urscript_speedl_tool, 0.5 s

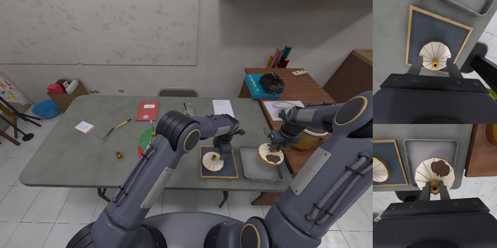R 424 627 392, 0 100 0, 100 0 3, 21. L 173 695 416, 0 100 -1, 18 -1 -98, 60. Base. Camera 802, 0 75 66, 100 0 0

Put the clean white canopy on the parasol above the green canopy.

speedl(in_tool([0.000, 0.000, 0.001, 0.00, 0.00, 0.00]), a=5) # right
rq_move(255) # right
speedl(in_tool([-0.045, 0.000, 0.058, 0.01, 0.00, 0.00]), a=5) # left
rq_move(147) # left
set_base([0.000, 0.000, 0.000])
